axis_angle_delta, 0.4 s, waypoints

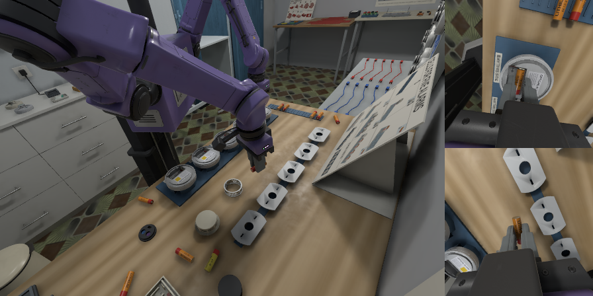R 405 -255 86, 8 12 -99, 66 -75 -3, 13. L 381 130 61, 1 0 -100, 87 -49 0, 15. Base. Camera 435 -666 485, -23 75 -62, 97 19 -13

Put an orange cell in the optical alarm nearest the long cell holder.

right position: 0.0 0.0 0.0; rotation: -0.28 -0.47 -0.84 0.3; gripper: 0.7
left position: -0.4 0.0 0.5; rotation: 0.49 0.38 -0.78 0.6; gripper: 0.0
base: 0.0 0.0 0.1
